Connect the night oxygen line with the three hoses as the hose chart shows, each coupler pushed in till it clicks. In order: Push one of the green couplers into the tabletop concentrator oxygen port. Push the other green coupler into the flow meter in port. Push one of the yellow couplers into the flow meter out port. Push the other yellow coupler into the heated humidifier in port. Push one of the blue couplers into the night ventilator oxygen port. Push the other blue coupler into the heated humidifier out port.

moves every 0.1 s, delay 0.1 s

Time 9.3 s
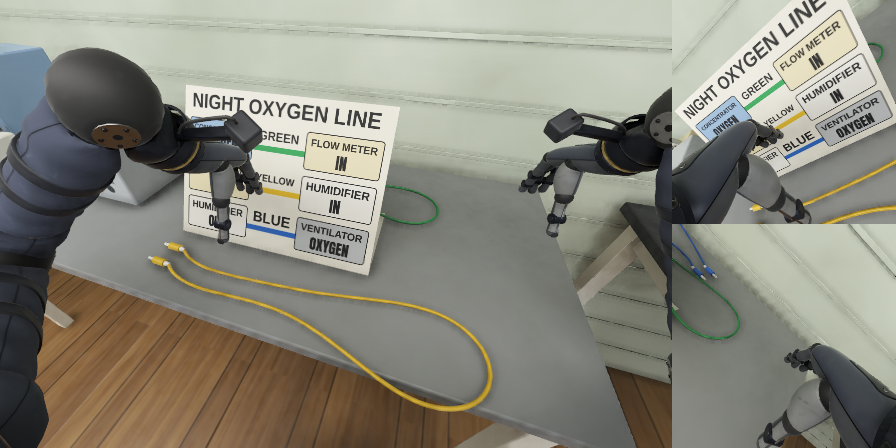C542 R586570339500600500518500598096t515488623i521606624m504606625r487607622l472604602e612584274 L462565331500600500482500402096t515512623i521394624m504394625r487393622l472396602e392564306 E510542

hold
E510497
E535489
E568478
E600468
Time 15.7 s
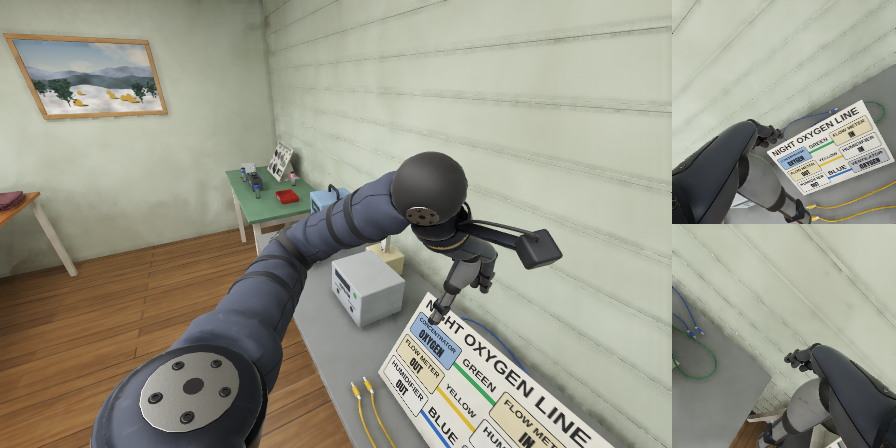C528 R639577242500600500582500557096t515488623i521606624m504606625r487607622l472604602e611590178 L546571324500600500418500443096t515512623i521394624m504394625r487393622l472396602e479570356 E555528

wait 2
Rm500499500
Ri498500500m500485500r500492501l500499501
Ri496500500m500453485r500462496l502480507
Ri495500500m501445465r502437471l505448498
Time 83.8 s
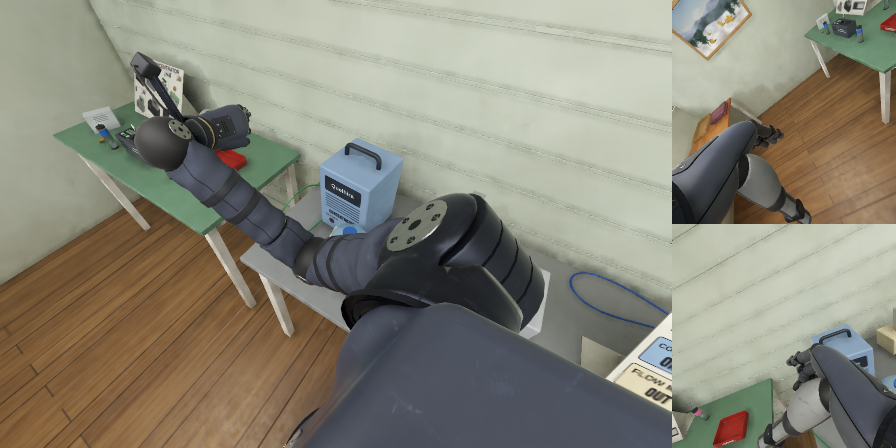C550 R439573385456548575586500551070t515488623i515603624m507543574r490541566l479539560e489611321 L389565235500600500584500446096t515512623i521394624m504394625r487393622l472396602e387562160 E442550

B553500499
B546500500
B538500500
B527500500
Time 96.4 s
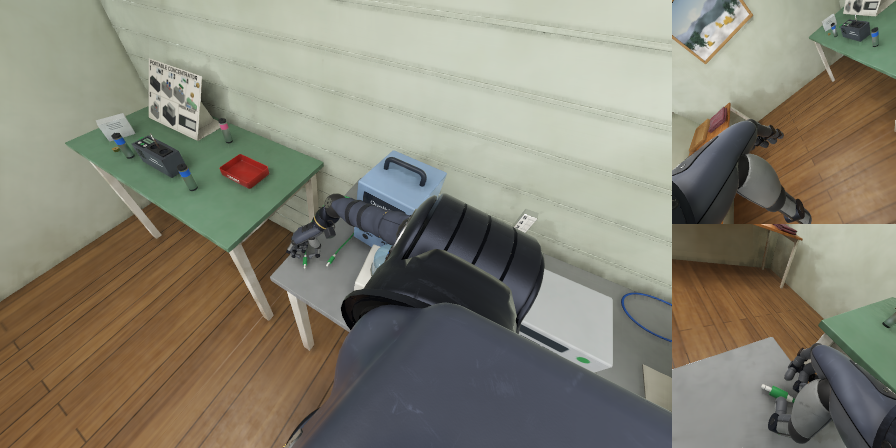C550 R474689373500597474400500499014t518526606i517567607m506543575r490540566l479539560e543610334 L389565235500600500584500446096t515512623i521394624m504394625r487393622l472396602e387562160 E442550

R500510500
hold
R500500500
hold
hold
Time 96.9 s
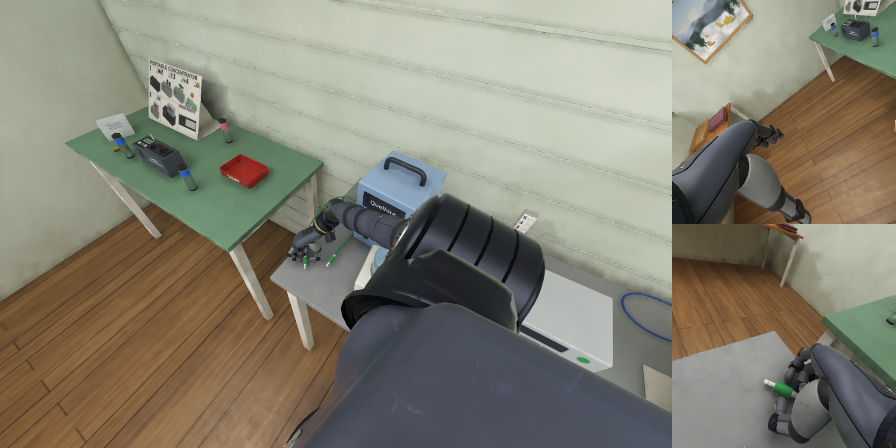C550 R474694373500597474400500499014t518526606i517567607m506543575r490540566l479539560e539611333 L389565235500600500584500446096t515512623i521394624m504394625r487393622l472396602e387562160 E442550

R500500500
R499501500
R499502500
R500503500
R500503500
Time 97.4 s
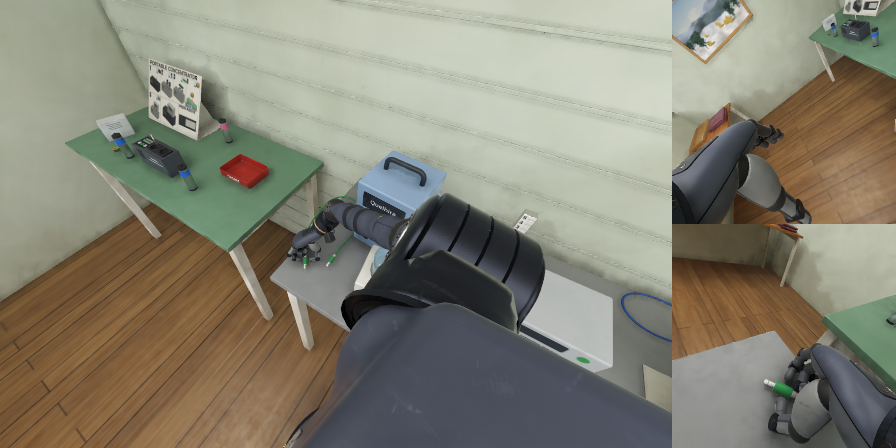C550 R474694373500597474400500499014t518526606i517567607m506543575r490540566l479539560e539611333 L389565235500600500584500446096t515512623i521394624m504394625r487393622l472396602e387562160 E442550

R500502500
R500502500
R500502500500501499500
R500502499
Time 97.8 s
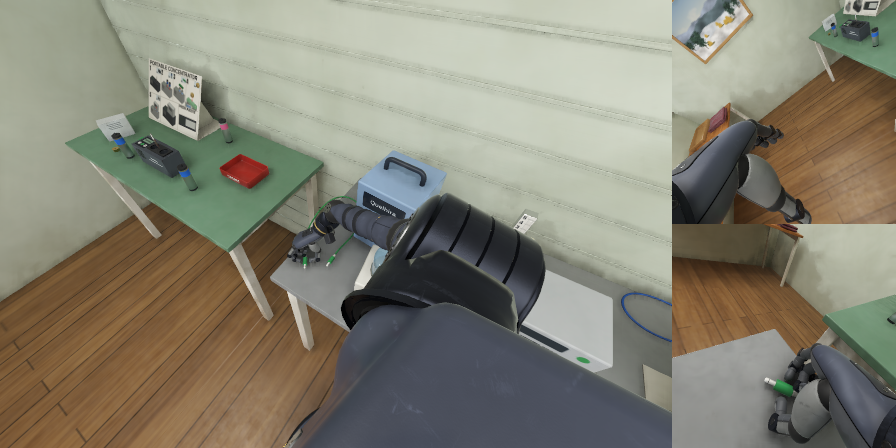C550 R474696373500597474400500500014t518526606i517567607m506543575r490540566l479539560e537612333 L389565235500600500584500446096t515512623i521394624m504394625r487393622l472396602e387562160 E442550

R500502499500500500500
R500503500
hold
R500500500
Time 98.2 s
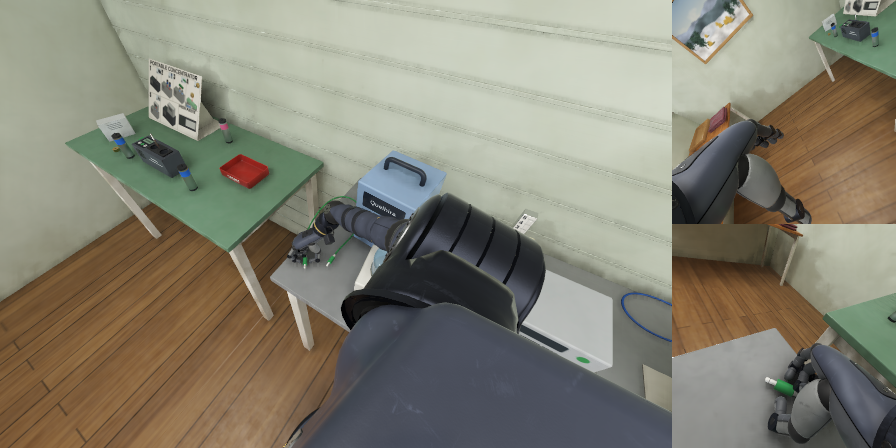C550 R473696373500597474400500500014t518526606i517567607m506543574r490540566l479539560e537612333 L389565235500600500584500446096t515512623i521394624m504394625r487393622l472396602e387562160 E442550

Rt499500501
hold
Rt499500501
hold
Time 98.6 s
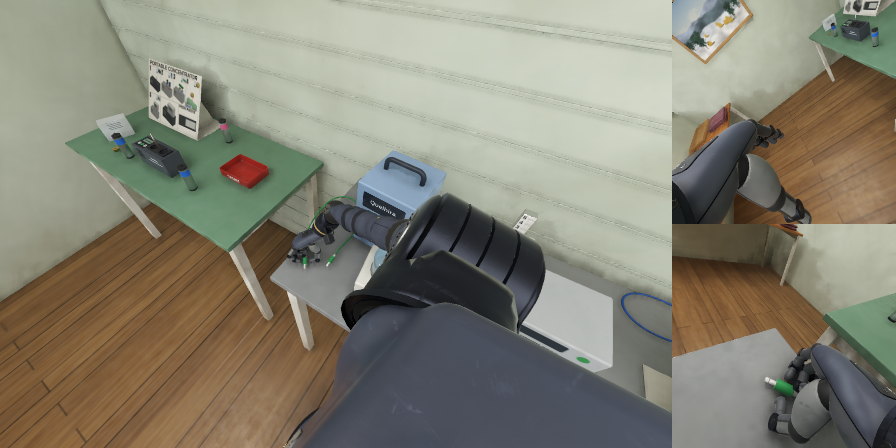C550 R473696373500597474400500500014t518526606i517567607m506543575r490540566l479539560e537612333 L389565235500600500584500446096t515512623i521394624m504394625r487393622l472396602e387562160 E442550

hold
Rt499504500i500496500
Rt500505500
Ri500495501
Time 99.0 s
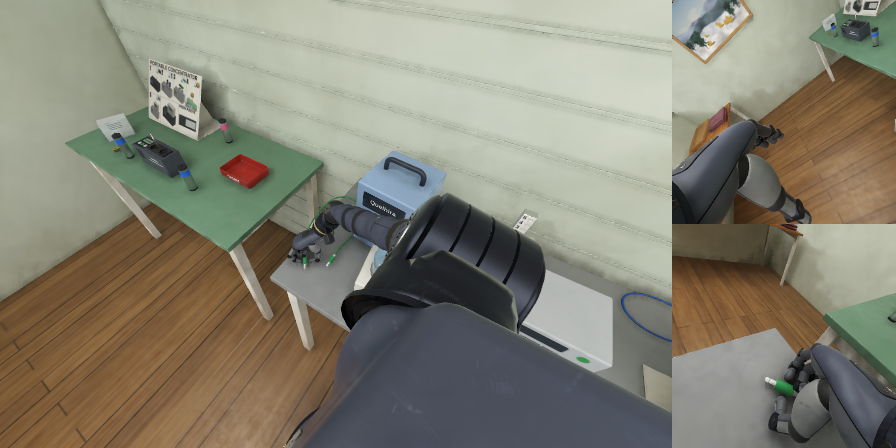C550 R474696373500597474400500500011t517528607i517565607m506543575r490540566l479539560e537612333 L389565235500600500584500446096t515512623i521394624m504394625r487393622l472396602e387562160 E442550

Rt500503500i500495500
Ri501495500
Rt500502500i501495500
Rt500503500i500497500
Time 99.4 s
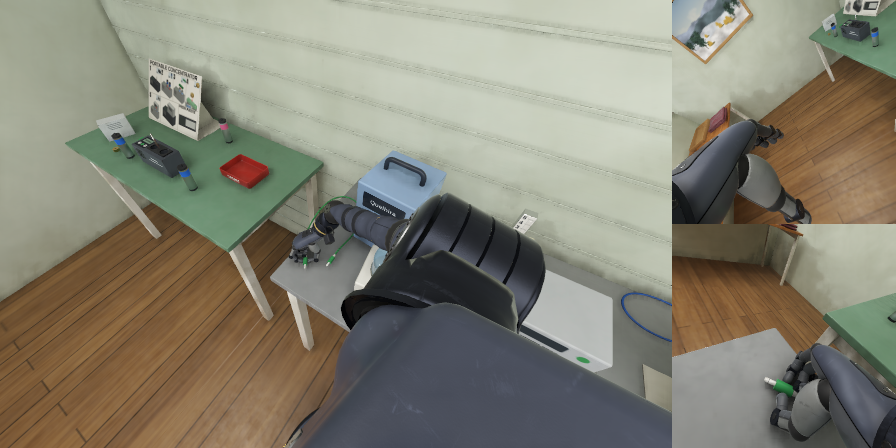C550 R474696373500597474400500500005t518532606i518560608m506543575r490540566l479539560e537612333 L389565235500600500584500446096t515512623i521394624m504394625r487393622l472396602e387562160 E442550

Rt500501499i500498499m500500499r500500499l500500499
Rt501504498i501495497m500500497r500500497l500500498
Rt501507496i502492495l500500497
R500501500t501508496m500500497r500500497
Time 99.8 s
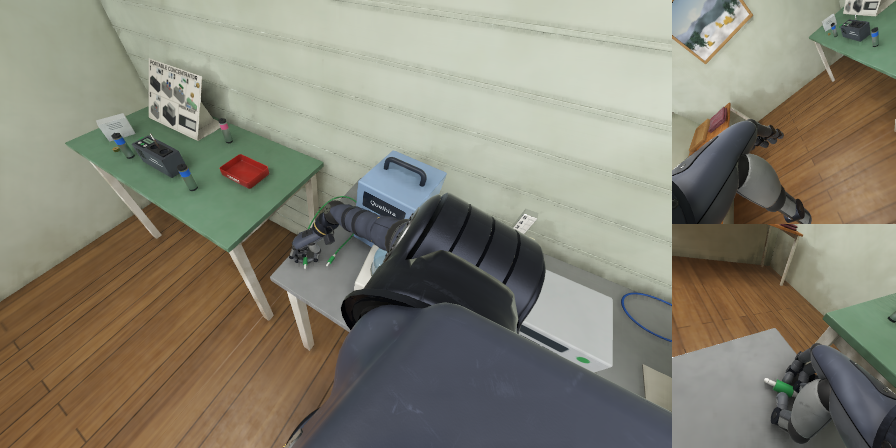C550 R474696373500597474400500500003t518533606i519558608m506543573r490540565l479539559e537612333 L389565235500600500584500446096t515512623i521394624m504394625r487393622l472396602e387562160 E442550

Rt500506498i501493498m500500497r500500497l501501497
Rt500503499i500496499m500500497r500500497
Rt500504499i500495498m500500497r500500497l501501498
Ri501494497m500500497r500500497l500500498
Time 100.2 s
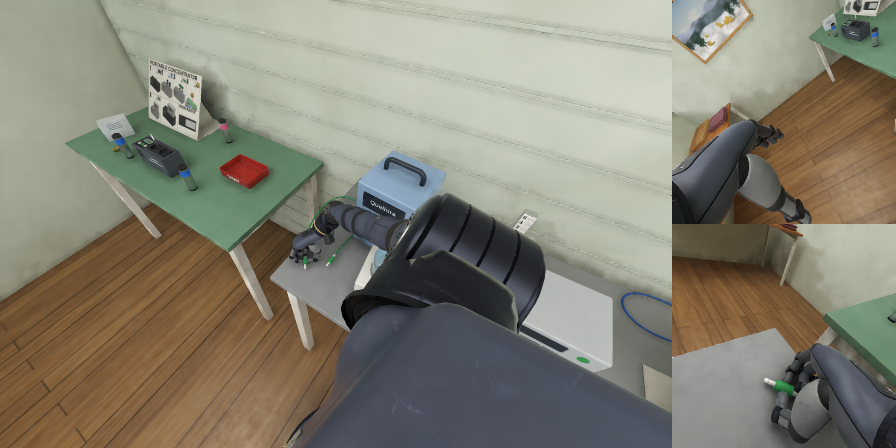C550 R473696373500597474400500500002t518533606i519558608m506543569r490540561l479540555e537612333 L389565235500600500584500446096t515512623i521394624m504394625r487393622l472396602e387562160 E442550

R500500500t500506497i501492496m500500497l500500498
R500498500t501507497i502491496m500500497r500501497l500500498
R501494500i502492496m500500497l500501498
R502487498500498500500t500503498i501495498m500501498
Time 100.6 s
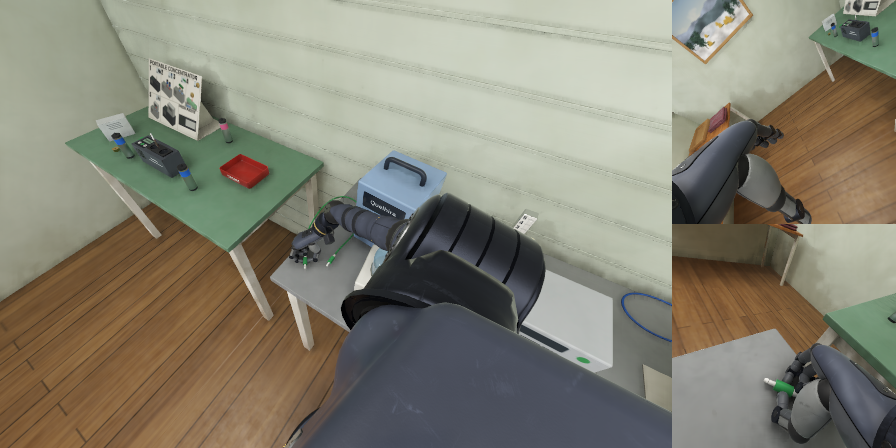C550 R474696373500597474400500500002t518533606i519558608m506544565r491541558l479540553e537612333 L389565235500600500584500446096t515512623i521394624m504394625r487393622l472396602e387562160 E442550

R504482497500495500500i500496498r499501499
R505479496500490500500l500501499
R506478495499485500500r499502499l500501500
R506480494499483500500i501495497
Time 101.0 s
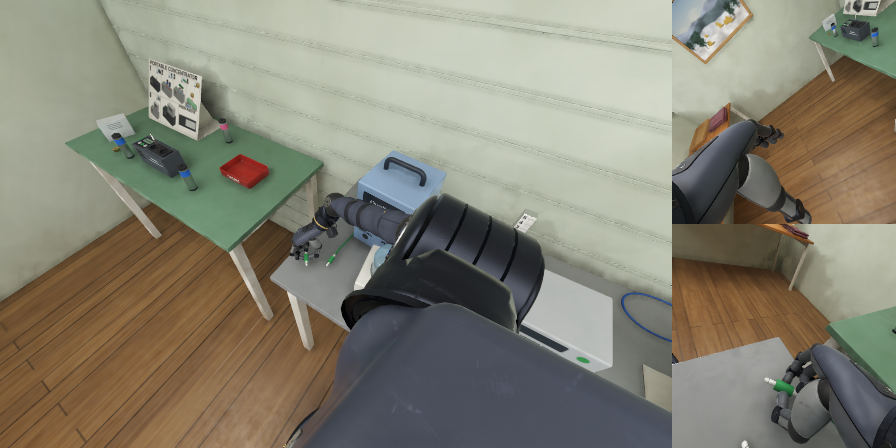C550 R475688371503597475401500489003t518534606i518559608m506544563r490542557l478541551e542609334 L389564235500600500584500446096t515512623i521394624m504394625r487393622l472396602e386562160 E442550

R505482494500483500500i501494497
R505484493500483500500t500502499i501495497
R506485492499483500500
R506487492499483500500
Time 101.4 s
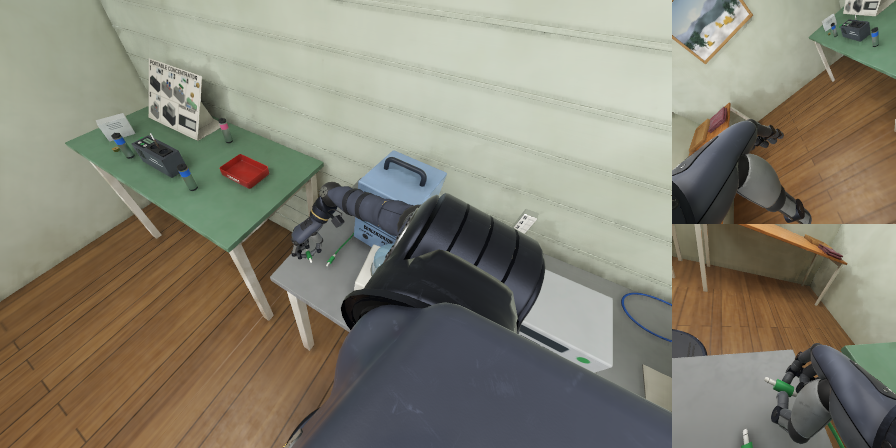C550 R478681369509597476406500467003t518534606i518559608m506544563r490543556l478542551e543606337 L389565235500600500584500446096t515512623i521394624m504394625r487393622l472396602e387562160 E442550

R506490493500483500500
R506493494500483500500
R506495495500482500500
R506496496499482499500
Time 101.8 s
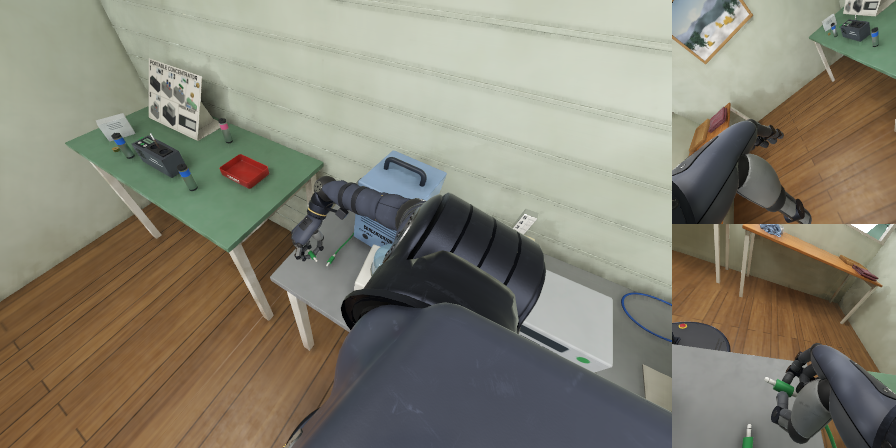C550 R481676366515597480419500441003t518533606i518558608m506544563r490543556l478542551e542604340 L389565235500600500584500446096t515512623i521394624m504394625r487393622l472396602e387562160 E442550

R505497496499483499500
R505498496500483500500
R506498497500483500500
R506498497500483500500
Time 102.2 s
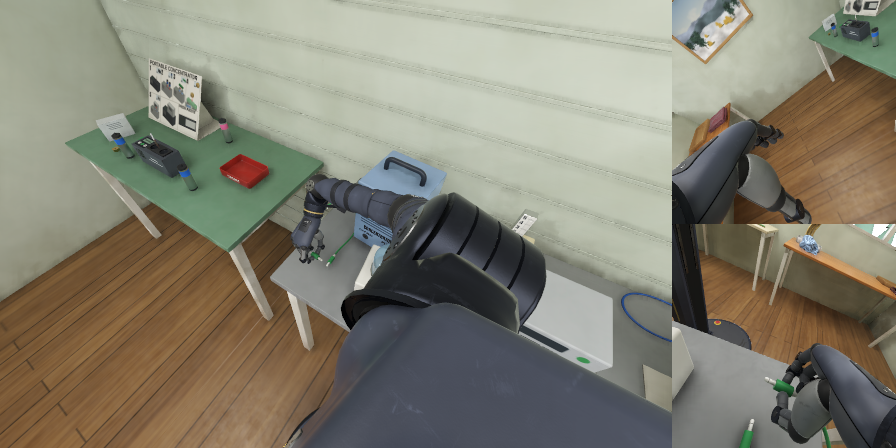C550 R484675364521597484438500422003t518533606i518558608m506544563r490543556l478542551e538603342 L389565235500600500584500446096t515512623i521394624m504394625r487393622l472396602e387562160 E442550

R506499496500483500500
R505499497500483500500
R505499497500483500500
R505498497500483500500
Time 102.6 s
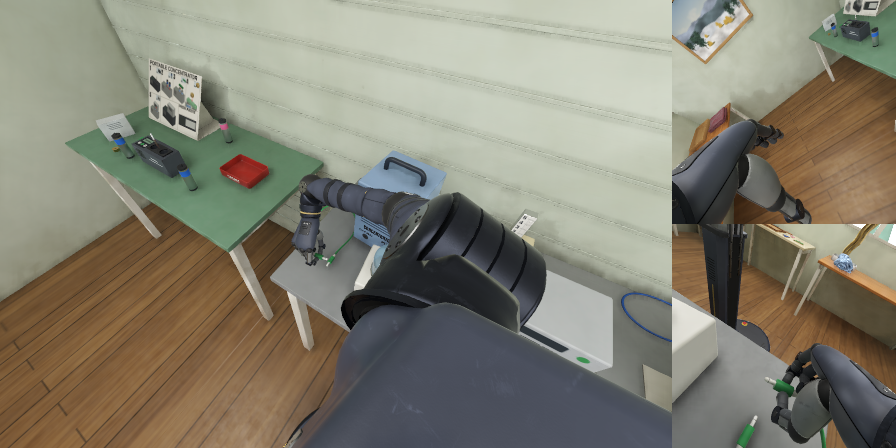C550 R486675363524597490460500408003t518533606i518558608m506544563r490543556l478542551e535602343 L389565235500600500584500446096t515512623i521394624m504394625r487393622l472396602e387562160 E442550

R505499496500483499500
R506499496500483499500
R505499496500483500500
R506500496500483500500
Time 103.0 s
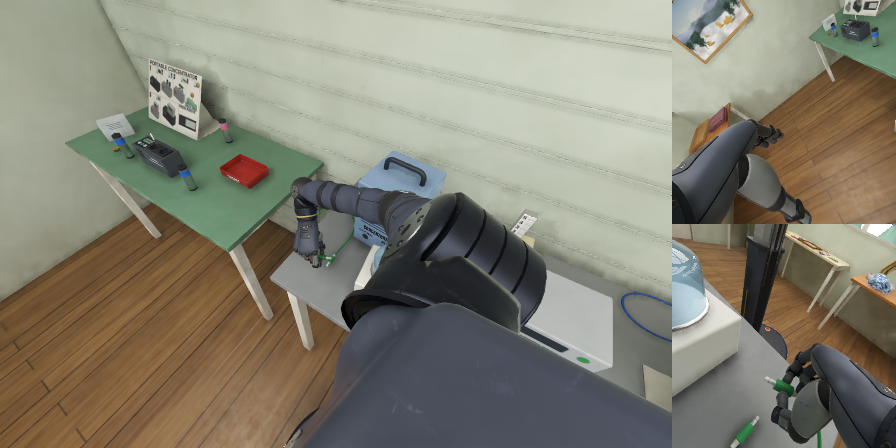C550 R488674362526597496482500402003t518533606i518558608m506544563r490543556l478542551e533601344 L389565235500600500584500446096t515512623i521394624m504394625r487393622l472396602e387562160 E442550

R506500496499483500500
R506500497500483500500
R506500497500483500500
R507501498500483499500
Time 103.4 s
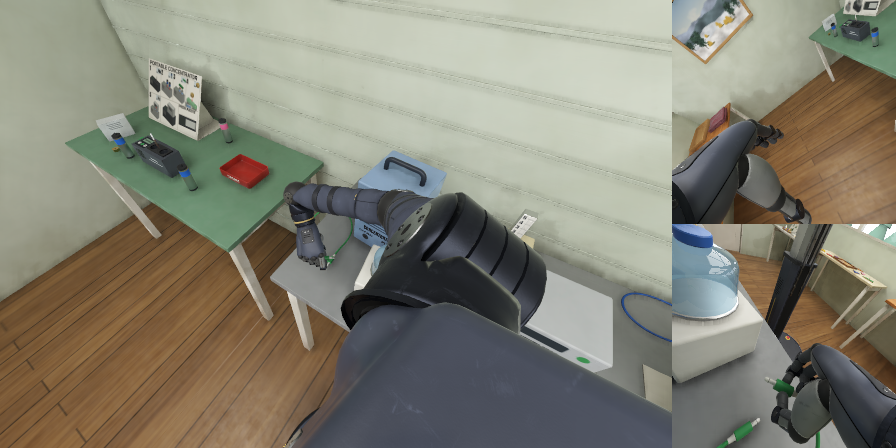C550 R491674361526597502508500400003t518533606i518558608m506544563r490543556l478542551e533601344 L389565235500600500584500446096t515512623i521394624m504394625r487393622l472396602e387562160 E442550

R507501499500483499500
R508501500500483500500
R508502501500483500500
R509503502500483500500
